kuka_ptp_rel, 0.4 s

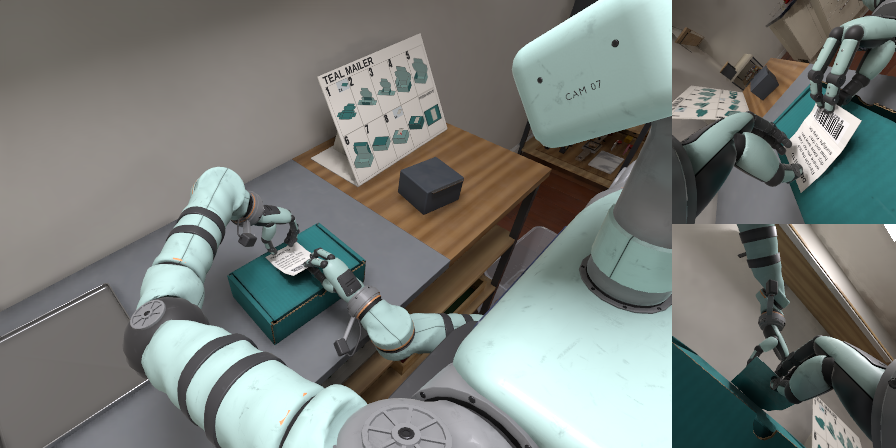R joints 6 5 -48 102 -81 -59 107, 446 -12 960, 92 0 -38, 38 -2 92, 0, tips 13 33 103, 18 41 104, 2 40 103. L joints 74 27 -65 63 125 -74 -32, 526 -8 955, -3 0 -100, 7 100 0, 24, tips 13 -21 104, 17 -58 105, 4 -57 106. Torso joints 305. Base. Camera 23 332 1575, 52 -51 -68, -70 -71 0

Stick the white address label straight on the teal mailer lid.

R: PTP_REL {A1 0.05, A2 1.21, A3 -0.16, A4 0.94, A5 0.67, A6 1.31, A7 -1.07}
R: SET_middle({middle_x 0.1, middle_y 1.2, middle_z 2.1})
L: PTP_REL {A1 -0.23, A2 -0.56, A3 -0.17, A4 -0.14, A5 -0.57, A6 0.54, A7 0.00}
